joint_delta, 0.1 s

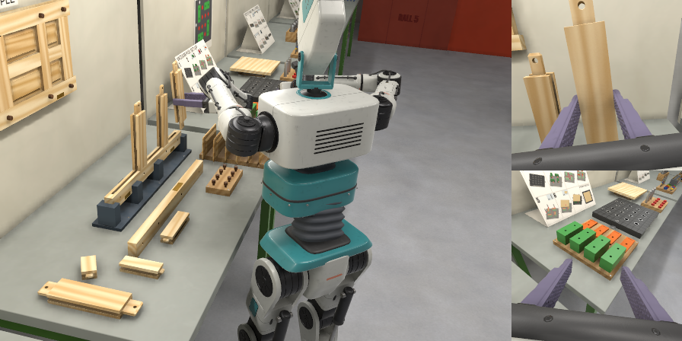R joints 93 54 -97 106 31 -66 -99, 667 -312 221, 84 -20 -50, -23 -97 0, 82. L joints 102 -9 -133 62 47 -98 -53, 690 155 258, 69 72 -8, 72 -69 8, 52. Torso joints 395. Base. Camera -1110 931 939, 76 -48 -45, -51 -86 6

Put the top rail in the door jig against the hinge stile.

R500501500501500501500500 L403475500353403544422490 B500500500
